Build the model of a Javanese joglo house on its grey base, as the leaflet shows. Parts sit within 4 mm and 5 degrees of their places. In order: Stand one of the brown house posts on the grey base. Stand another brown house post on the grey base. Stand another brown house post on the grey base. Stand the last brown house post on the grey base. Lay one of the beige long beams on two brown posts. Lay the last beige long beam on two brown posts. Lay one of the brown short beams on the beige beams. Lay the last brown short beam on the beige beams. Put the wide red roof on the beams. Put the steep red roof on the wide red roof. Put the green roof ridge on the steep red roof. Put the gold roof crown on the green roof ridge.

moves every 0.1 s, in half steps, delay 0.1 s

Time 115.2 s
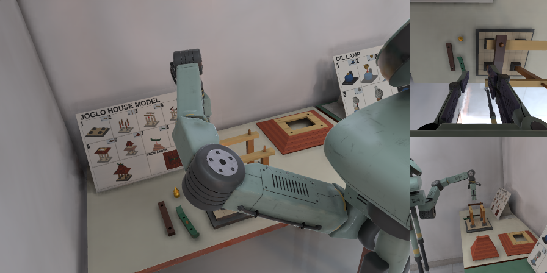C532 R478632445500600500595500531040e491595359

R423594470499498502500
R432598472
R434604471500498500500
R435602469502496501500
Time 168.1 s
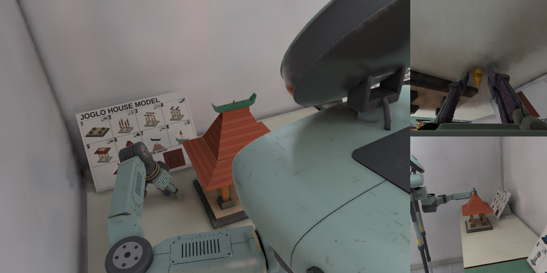C532 R451687457529590533426500567036e448638348

hold
hold
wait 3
R503492499
R503480499
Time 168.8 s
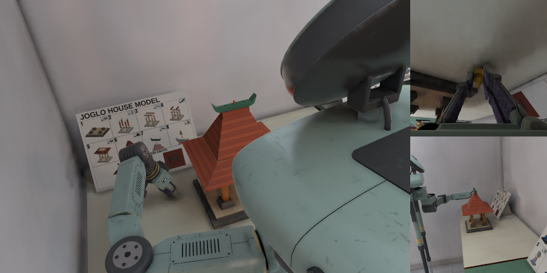C532 R451687458529590533426500567019e448638348

R499458497
R496444498
R498448499
R502464501e500488506
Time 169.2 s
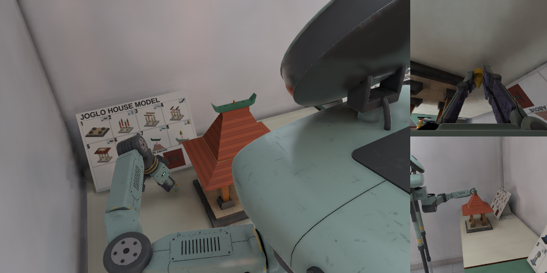C532 R451679457529590533426499567019e448634348

R500482500
R500494500
hold
hold
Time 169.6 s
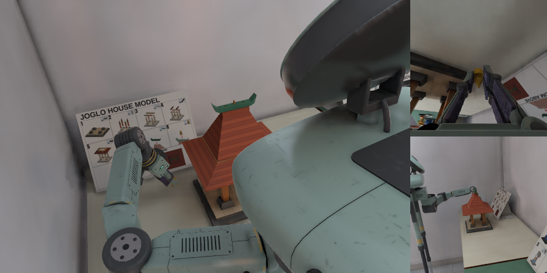C532 R451674457529590533426500567019e448632349

hold
hold
R501482498
R503456499
R508420501500502500500
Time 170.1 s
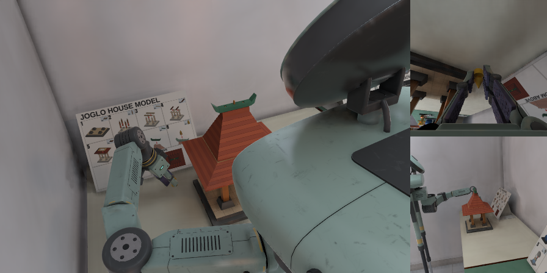C532 R451673457529590533426500567019e448631349

R514392504500506500500
R516378502499510502500
R520380500497514501500
R525380497498518499500
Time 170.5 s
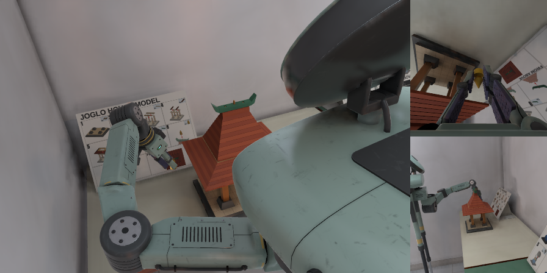C532 R454652457530590532429499570019e448620352

R526388496500520500500e510452532
R525388497500520500500
R523382501498520499500
R524378506498520499500
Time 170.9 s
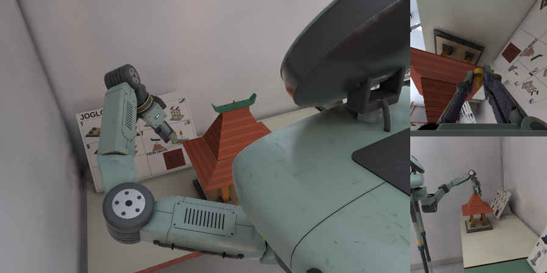C532 R459627457534590527439499579019e451608359

R527372507500520500500
R535380504500518500500
R550388499500518500500
R572412498497520501500
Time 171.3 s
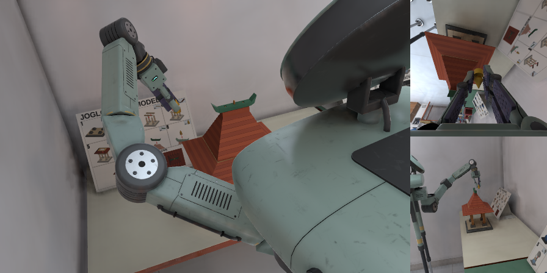C532 R465600457538590521451500587019e458593370

R595432496497520501500
R614462498500518500500
R621490496500516500500e507494509
R616514498500512500500
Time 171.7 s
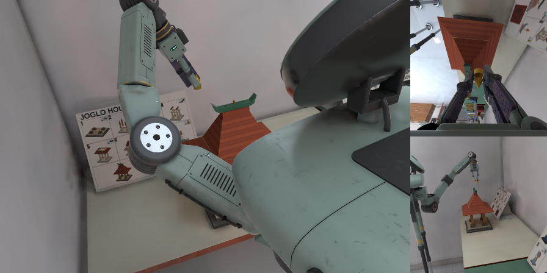C532 R484585457539591515464500593019e464584376

R598530500501508498500
R566542497
R531546498499502497500
R505536498
